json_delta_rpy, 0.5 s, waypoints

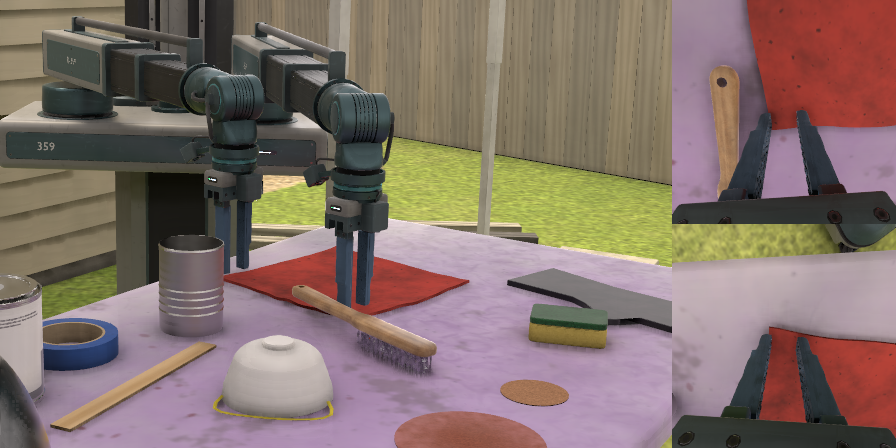R 598 161 26, 0 0 -100, -74 67 0, 27. L 757 330 26, 0 0 -100, -74 67 0, 27. Camera 2162 264 465, -97 3 -23, 2 100 3

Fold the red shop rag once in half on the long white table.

{"right": {"position": {"x": -0.3, "y": -0.1, "z": -11.3}}, "left": {"position": {"x": 0.8, "y": 0.0, "z": -10.3}}}
